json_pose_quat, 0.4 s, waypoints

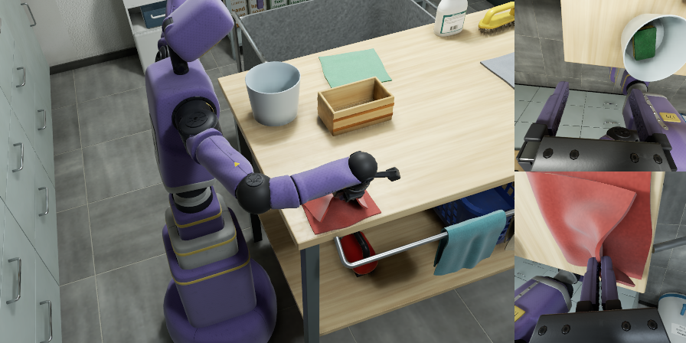R 334 -338 80, 0 44 -90, -1 -90 -44, 3. L 330 260 310, 0 0 -100, 0 -100 0, 68. Camera -39 -1077 979, 16 69 -70, 95 -31 -9
{"right": {"position": [0.334, -0.338, 0.080], "rotation": [0.228, -0.974, 0.005, 0.001], "gripper": 0.003}, "left": {"position": [0.330, 0.260, 0.310], "rotation": [0.000, -1.000, -0.001, 0.001], "gripper": 0.068}}

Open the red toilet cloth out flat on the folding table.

{"right": {"position": [0.334, -0.366, 0.037], "rotation": [0.262, -0.965, 0.005, -0.001], "gripper": 0.000}}
